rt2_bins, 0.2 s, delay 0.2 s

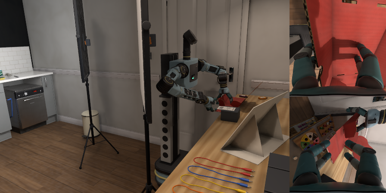R 320 -93 871, 28 83 -47, 16 45 88, 35, tips 19 -26 131, 19 26 131, -19 25 131, -19 -26 131. L 346 158 834, 14 -1 -99, 99 -3 14, 106, tips 17 56 134, 19 -66 131, -19 -66 131, -19 55 135. Base. Camera 742 -1769 1392, -52 82 -25, 85 53 -4

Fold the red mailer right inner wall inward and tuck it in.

0 130 124 102 140 123 123 176 128 128 128 128 128 128 128 128 128 128 128 128 126 136 133 127 130 126 0 128 128 128 128 128 128 128 128 128 128 130 127 128 128 128
